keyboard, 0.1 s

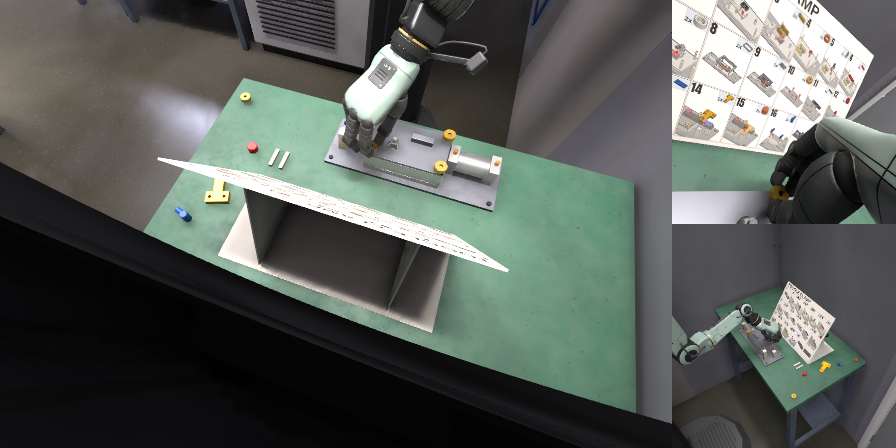R 64 505 394, -3 100 -2, -79 -3 -61, 13, tips 20 39 148, 31 71 149, 7 71 149, -13 52 68. Base. Camera 1405, -1 92 40, 100 1 0

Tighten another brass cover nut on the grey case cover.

> e4 x13
